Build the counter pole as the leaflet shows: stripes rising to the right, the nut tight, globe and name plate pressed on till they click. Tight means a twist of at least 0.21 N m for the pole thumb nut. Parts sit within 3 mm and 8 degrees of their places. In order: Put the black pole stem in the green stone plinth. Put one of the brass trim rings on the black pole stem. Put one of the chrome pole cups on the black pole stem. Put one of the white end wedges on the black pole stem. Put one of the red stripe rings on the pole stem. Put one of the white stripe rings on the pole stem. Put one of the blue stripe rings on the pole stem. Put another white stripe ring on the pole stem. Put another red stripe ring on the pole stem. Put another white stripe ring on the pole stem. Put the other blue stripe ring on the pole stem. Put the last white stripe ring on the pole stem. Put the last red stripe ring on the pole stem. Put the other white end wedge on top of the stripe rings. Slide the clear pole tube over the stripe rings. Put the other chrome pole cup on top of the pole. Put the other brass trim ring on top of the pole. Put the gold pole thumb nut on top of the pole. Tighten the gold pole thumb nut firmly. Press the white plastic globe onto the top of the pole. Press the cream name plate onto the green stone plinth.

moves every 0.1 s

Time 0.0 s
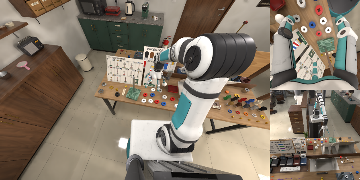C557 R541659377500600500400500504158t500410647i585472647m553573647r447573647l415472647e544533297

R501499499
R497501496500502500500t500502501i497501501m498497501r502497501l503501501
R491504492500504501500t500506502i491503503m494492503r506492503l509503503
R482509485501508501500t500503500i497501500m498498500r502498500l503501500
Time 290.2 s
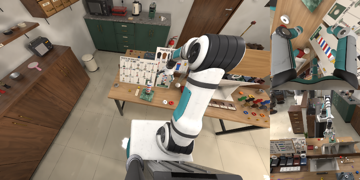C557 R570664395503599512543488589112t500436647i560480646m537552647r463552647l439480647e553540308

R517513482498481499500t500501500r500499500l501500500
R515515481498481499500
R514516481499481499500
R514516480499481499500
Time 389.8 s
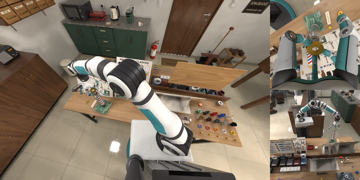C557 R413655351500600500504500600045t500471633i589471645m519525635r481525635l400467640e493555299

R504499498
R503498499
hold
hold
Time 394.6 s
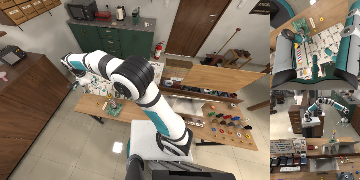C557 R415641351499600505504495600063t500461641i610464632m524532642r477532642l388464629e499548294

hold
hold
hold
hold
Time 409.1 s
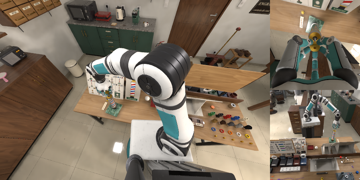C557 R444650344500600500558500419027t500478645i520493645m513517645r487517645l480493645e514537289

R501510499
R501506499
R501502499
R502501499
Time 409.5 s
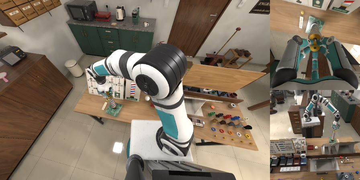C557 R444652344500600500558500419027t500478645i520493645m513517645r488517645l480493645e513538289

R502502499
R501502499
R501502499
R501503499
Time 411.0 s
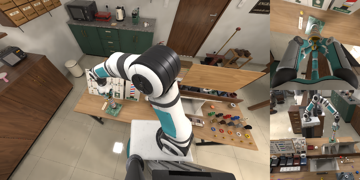C557 R443658345500600500558500418021t500481644i518494644m511514644r489515643l482494643e510539292

R501507499t500498500i499500500m499500499r500500501l500500501
Rt500492502i508498502m504507502r495506502l492497502
Rt500490503i510497503m506509503r494508503l490497503
Rt500490503i511496504m506510504r492509504l488496504
Rt500496501m505508502r493508503l493498502
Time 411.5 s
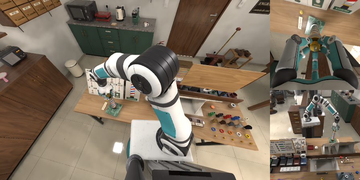C557 R443660344501600500558499419039t500472647i526492646m516522646r484522646l474492646e510540292

Ri502499501m501502501r498503501l498499501
Rt500500499i501500500m500501500l499500500
Rt500498500i501500500m500501500r500501500l499499500
hold
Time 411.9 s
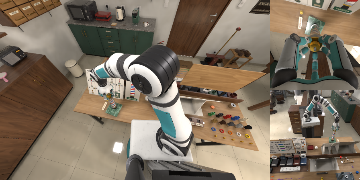C557 R444660344500600500558500418046t500469647i529491647m518525647r482525647l471490647e510540292

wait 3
R501500499m500499500
R501502499t500501500r501499500l501501500
R501505500
R501506500i499500500
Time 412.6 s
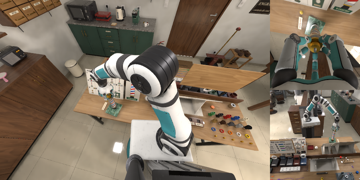C557 R444661345500600500558500419046t500469647i529491647m518525647r482525647l471491647e509540292

R502505500
R502503500501501500500t500502500i497501500m498498500r501498500l502501500
Rt500505500i498501500m499499500r501499500l501500500
Rt500505498i492503497m495494497r505493497l507502497
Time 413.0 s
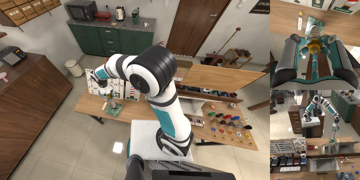C557 R444662345500600501557500418044t500471647i528491648m518525647r482525647l471491647e509541293

Rt500505497i491503496m494492496r506492496l509503496
Rr506491496
Rt500505498i491503496
R501502499500502500500m497495497l507502497
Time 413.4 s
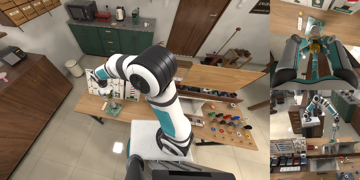C557 R444662345500600501557500418035t500476644i525491646m515521645r485521646l475491645e509540293

R501502500500512500500t500502500i492503497m496494497r505493497l508503497
R501502500500524500500t500503499i491504496m495493496r505492496l509503496
R501503500500537500500t500504498i489504495m494492496r506491495l510504496
R501504500500547500500t500505498i488504495m493491496r506490495l511504496
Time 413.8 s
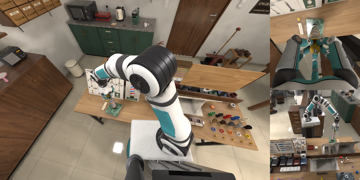C557 R443662345500600500519500402025t500479643i519494643m512516643r488517643l481494643e509540293

R501504500500552500500t500505498i491503496m494493496r506491496l509503496
R502503499500553500500t500503499i493503497m495494497l507502497
R501503499500553500500t500503499i492503496m493494496r505493496l508502496
R501503500500553500500i491505496m492494496r505491496l509502496
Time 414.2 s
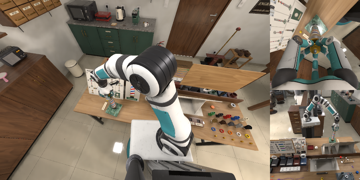C557 R443662345500600500445500416022t500481642i517492643m514514643r490516643l482496643e509541293

R502503500500553500500i491506495
R502503500500553500500t500503499m491495496l509501496
R501503500500553500500l510500495
R501503500500554500500
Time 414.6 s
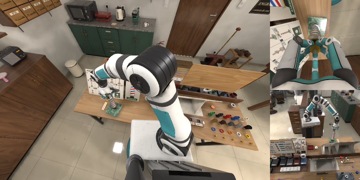C557 R444662345500600500402500479021t500482643i517493643m513514643r490515643l482495643e509540293

R502504501500554500500t500505498i490505495m492492495r506491495l511502495
R502504501500553500500l510503495
R502504500500553500500
R501504500500553500500m491493495
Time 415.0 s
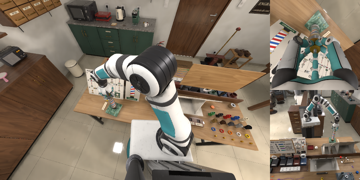C557 R444662345500600500416500554021t500481643i517492643m514513643r490516643l482496643e509541293

R501504500500553500500
R501504500500553500500
R502504500500553501500
R502504500500554501500i490508495m490495495l511500495
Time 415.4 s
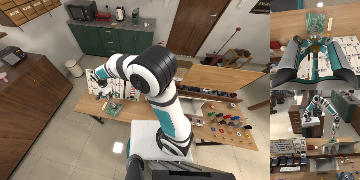C557 R443662345499600500477500597022t500481643i516490643m514512643r490516643l481497643e509540293

R502504500500554500500
R502505500500553500500
R502505500500553500500
R502505500500553500500i490509494m490493494r506490494l513499494
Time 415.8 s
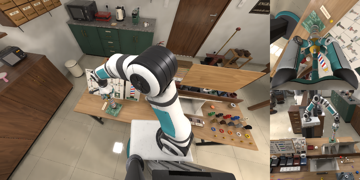C557 R443662345499600500552500585020t500482643i516492643m513513643r490515643l482497643e509540293

R502505500500553500500t500506498m491493495
R502505500500553500500
R502504500500553500500i490507494
R502505500500553499500i489505494m491492494r507490494l513502494
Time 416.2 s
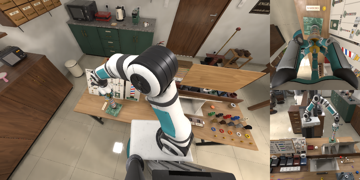C557 R443662345499600500597501524019t500482643i516495643m511513643r489515643l482494643e509540293

R502505499500553499500l513504494
R502505499500546500500t500506497
R502505499500536500500
R502505500500522500500
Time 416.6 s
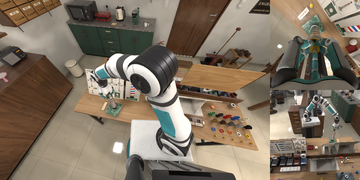C557 R443662345499600500593501464019t500482643i515494643m512512643r490515643l482497643e509540292

Ri489505494r507489494
Rl514500494
R501505500500500499500
Rt500507497
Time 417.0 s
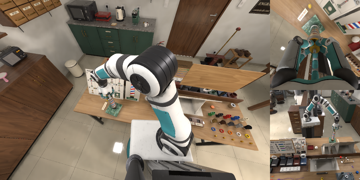C557 R443662345500600501592500461022t500481644i516493644m513513644r489516644l481498644e509540293

Rt500507497i489505494m491493494r507489494l513500494
Rt500503498i495502497m495496497r503495497l506500497
R501505499t500501500i499500500m499499500r501499500l501500500
Rt500500499i499500500m499499500r500499500l501500500
R501505499500499500500i499500500m499500500r500499500l501500500
R501505500500491500500t500500499i500500499m499500499r500499499l501499499
R501505500500480500500t500499499i501500499m500501499r500500499l500499499
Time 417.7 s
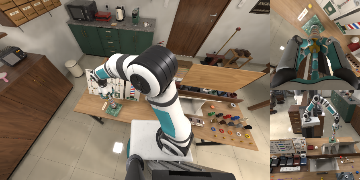C557 R443661345500600501594500465027t500478644i519493645m515515645r487518645l478497645e509540293

R501505500500466500500t500497499i503498499m502503499r499502499l497499499
R502505500500454500500t500496500
R502504499500448500500i503498501m502502500r500503501l497499501
R502503499500447500500t500497502i504498502m502503501l497499502
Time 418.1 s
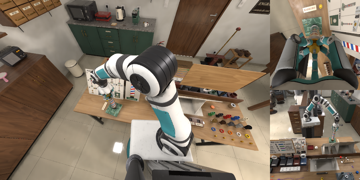C557 R443662345500600500597500524031t500475644i521492643m515517643r486518643l477495643e509540293

R502503499500446500500t500499501r499504502l496500502
R502503500500446500500t500501500i504497502m502502501
R501504500500446500500t500500501i504498502m501502502r499504502l497500502
R501504500500446500500m501502502l498499502
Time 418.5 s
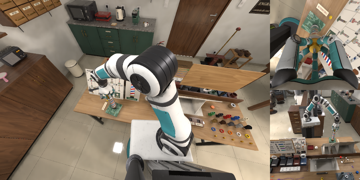C557 R443662345499600500552500585034t500475645i523491644m517519644r485520644l474495644e509540293

R502504499500446500500t500499501i504499502m501502502r499503502
R502504500500446500500t500498501i502500501m501503502r498503502l499498501
R501503500500446500500
R502504499500447500500t500497501
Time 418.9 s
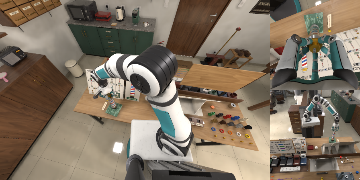C557 R443662345499600500477500597038t500474645i527491646m517522646r484523646l473492646e509540293

R502504499500447500500r500499500l499500501
R502503500500446500500t500497501r500499500
R502503500500446500500t500496501
R502503500500446500500l500501500
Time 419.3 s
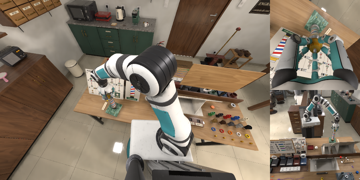C557 R444662345500600499416500554040t500473645i527491646m518522646r483523646l472492646e509541293

R502503499501446500500
R501500499501446500500t500500501m500499499
R501499499500447500500t500502500
R501499499500448500500
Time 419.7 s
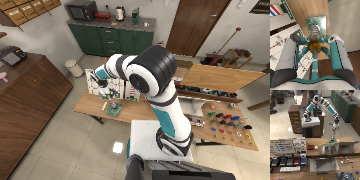C557 R444663345500600499403500478042t500470647i527490646m518522646r483523646l472492646e509541293

R501500500500448500500l501500500
R501500499500447500500m499500501
R501500499500447500500i500501500r501500500l501499500
R501500499500448500500
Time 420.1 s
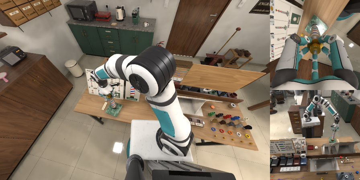C557 R444663345501600500446500416042t500471646i528490646m518523646r483524646l472492647e509541293

R501499500500448501500
R501500499500447501500
R501499499500447500500m500499499
R501499499501452500500
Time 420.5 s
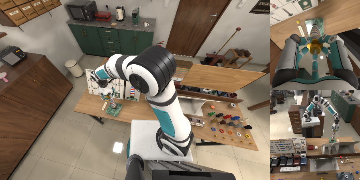C557 R444663345501600500521500402043t500471646i528491646m518523647r483524647l472491647e509541293

R501499499500462501500l501501499
R501500499500475500500t500503499i494502498m496495498r503494498l506502498
R501500500500489500500t500508497i488504495m492490495r507489495l513504495
R501500499500497500500t500513494i482506491m488485491r511484491l518505491
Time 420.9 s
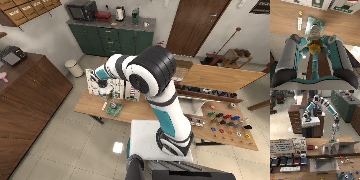C557 R444662345500600500557500418038t500473645i524492645m517521645r484522646l474493645e509541293

Rt500509496i488504494m490488494r509488494l514504494
Rt500507497i486505494m490488494r509488493l515505493
R502504500500501500500t500507497i486505493m490487493r510488493l515505493
R502504500500506500500
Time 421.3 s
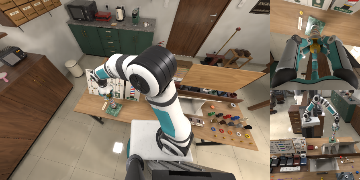C557 R443662345500600500558500418032t500478644i523492645m515520645r484520645l478493644e509541293

R501505500500517500500t500507497i486505493r510488493l514504494
R501504500500530500500m492491495
R502504501500542500500r506489495
R502504501500550500500r504489495
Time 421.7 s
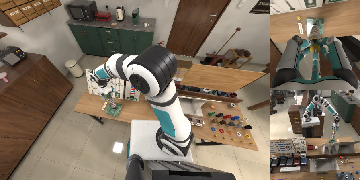C557 R443662345500600500522500402023t500481642i518493643m512515643r490517643l482494643e509541293

R502504500500553500500t500504498m493492495r505490495l510503495
R501504500500554500500
R501504501500554499500
R502504501500554499500i491502496
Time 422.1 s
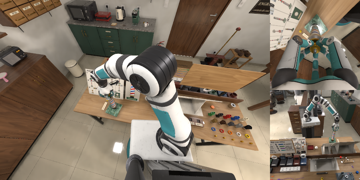C557 R443662345500600500447500415020t500482642i518494642m512513642r491516642l483495642e509541293

R502503501500554500500r503492496
R502504501500554500500t500504499m492494496
R502504500500554500500r502491497
R502504500500553500500t500504499i491504496m492493496r503491496l509503496
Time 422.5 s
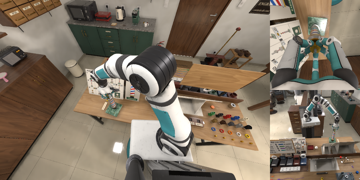C557 R443662345501600500403500477020t500482642i518493643m512513643r491516642l483495642e509541293

R502504500500553500500i490504496r504491496
R502504500500554500500t500505498i490504495m492492495r504491495
R502504500500554500500
R502505500500554500500l510503495
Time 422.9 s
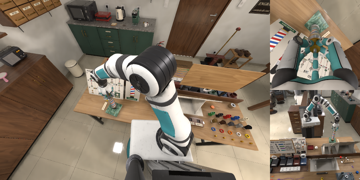C557 R443662345500600500414500552020t500482643i518494643m512513643r492515642l484495643e509541293

R502505500500553500500i490503495
R502505500500553500500
R502505499500554500500i489503495r504491496
R502505499500554500500t500507497
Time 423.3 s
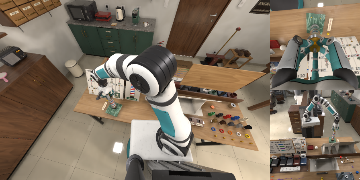C557 R443662345500600499475500597019t500481643i518495643m511514643r492514642l484494643e509541293

R501505499500554500500
R501505499500553500500
R501506499500553500500i489502494m494492495
R501506499500553500500m494491495l512505494
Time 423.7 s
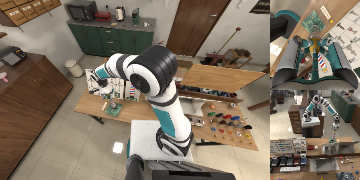C557 R443662345499600500550501586019t500481643i517496643m510514643r491515643l483494643e509540293

R501505500500554500500
R501505500500554499500
R501505500500553499500
R501505500500553500500
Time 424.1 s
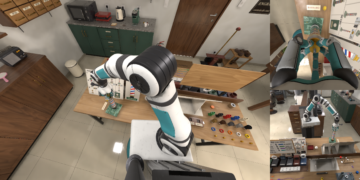C557 R443662345500600500597500526019t500482643i517496643m511513643r492516643l483495643e509541293

R501505500500551500500
R502505501500542500500
R501505501500530499500
R502506500500517499500
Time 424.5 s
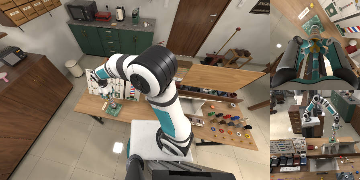C557 R443662345500600500594500466020t500482643i517496642m511514643r491516643l483494643e509541293

hold
hold
R501505501i489502495
Rt500503499i492501497m495494496r503492496l508504496
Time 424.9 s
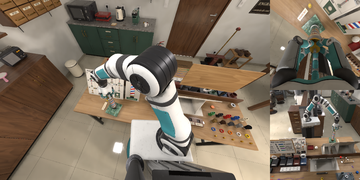C557 R443662345500600500592500461020t500482643i517496643m511514643r491516643l483494643e509541293

R501504501t500502500i495500498m497496498r502495498l505502498
Rt500501500i498500499m499498499r501498499l502501499
R501503500500498500500t500499500i500500499m500499500r501500500l501500500
R501503500500488500500m501500500r500500499l500500499
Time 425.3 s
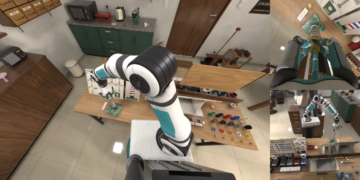C557 R443662345500600500592500462022t500481643i519496644m511515644r490517644l482493644e509540293

R502504501500476500500t500499500i500499500l500500499
R502504501500463500500m501500500r500500499l499501500
R502504500500453500500t500497500i502498500m503501500r500502500l498501500
R502504500500447500500t500497500i503498500
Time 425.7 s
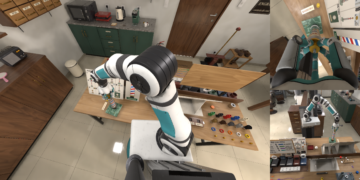C557 R443662345500600500599500510026t500479643i520496643m511517644r488518643l480491644e509540293

R502503500500446500500t500497500i503498499m504501500r500502500l498501500
R502503500500447500500t500497500l497502500
R502503500500447500500
R502503500500446500500i500500501l498503501
